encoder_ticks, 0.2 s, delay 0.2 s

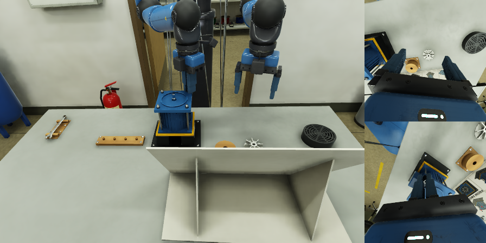R joints -29 5 99 0 -104 77, 420 -30 164, 0 0 -100, 74 67 0, 10. L joints -7 5 101 0 -105 -13, 459 171 169, 0 0 -100, 34 94 0, 94. Torso joints 840. Camera 1042 -4 525, -78 -7 -63, -5 100 -6
1723,2109,3170,2049,862,2920,10,1972,2100,3192,2049,852,1900,94,840

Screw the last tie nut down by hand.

1718,2114,3164,2045,867,3179,9,1973,2100,3192,2049,852,1899,94,840
